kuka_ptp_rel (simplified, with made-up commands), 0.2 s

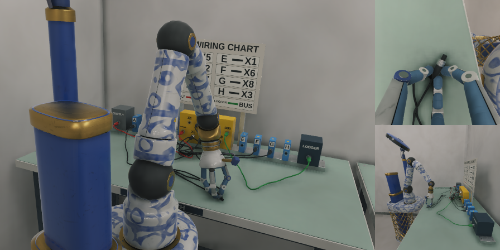R joints -13 12 -9 134 -18 40 -125, 361 -32 14, -6 -24 -97, -81 58 -9, 13, tips 0 -18 147, 13 9 147, -9 6 144. Torso joints 472. Base. Camera -485 -437 545, 81 51 -31, 55 -83 6

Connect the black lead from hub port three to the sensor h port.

PTP_REL {A1 -0.31, A2 -0.20, A3 -0.09, A4 0.17, A5 -0.57, A6 -0.04, A7 0.68}
GRIP(0.0)
SET_thumb({thumb_x 0.0, thumb_y 10.4, thumb_z -6.5})
SET_index({index_x -11.2, index_y -7.4, index_z -8.0})
SET_middle({middle_x 12.1, middle_y -7.4, middle_z -7.7})
